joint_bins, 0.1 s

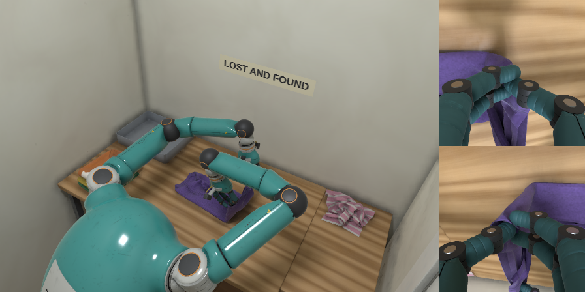R joints 140 51 -78 121 101 -99 2, 416 -64 930, 25 -20 -95, -10 97 -23, 0, tips 0 -4 141, 12 6 144, -12 5 144. L joints 126 39 -67 75 -82 88 -16, 579 -39 927, 7 -23 -97, 15 -96 24, 0, tips 0 1 141, 12 1 142, -12 -7 144. Torso joints 329. Base. Camera -242 -605 1885, 57 53 -63, 70 -72 4

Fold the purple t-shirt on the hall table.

131 121 128 122 130 124 129 0 128 128 128 128 128 128 128 128 128 127 134 131 133 131 129 128 0 128 128 128 128 128 128 128 128 128 128 128 128 128
